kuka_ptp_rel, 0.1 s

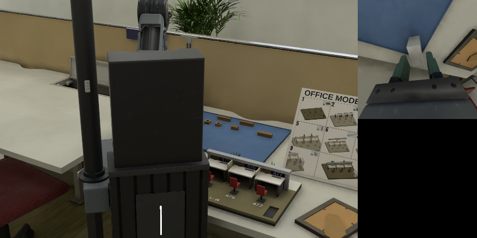R joints 13 38 109 -1 41 -96, 462 -96 84, -13 1 -99, -99 9 13, 40. Torso joints 489. Base. Camera -1267 136 812, 91 -16 -39, -17 -99 0

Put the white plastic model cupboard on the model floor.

PTP_REL {A1 0.15, A2 0.38, A3 -0.06, A4 -0.03, A5 -0.31, A6 -0.12}
